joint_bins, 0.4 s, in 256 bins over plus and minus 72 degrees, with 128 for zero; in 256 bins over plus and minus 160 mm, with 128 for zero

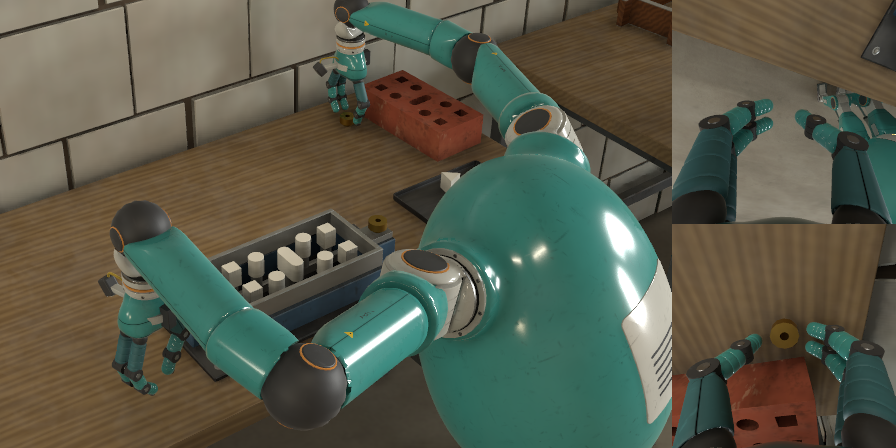R joints 89 72 -56 47 -94 92 -156, 594 -522 882, 0 0 -100, 88 -48 0, 49, tips 0 -33 146, 12 33 146, -12 32 146. L joints 116 121 -79 116 -69 99 -77, 347 459 1029, -1 0 -100, -15 -99 0, 24, tips 0 21 146, 12 -20 146, -12 -20 147. Torso joints 412. Base. Camera -391 1312 2059, 39 -72 -58, -87 -49 2

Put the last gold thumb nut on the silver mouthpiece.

127 127 128 128 128 126 128 99 128 128 128 128 128 128 128 128 128 128 128 128 128 128 128 128 48 128 128 128 128 128 128 128 128 128 128 128 128 128
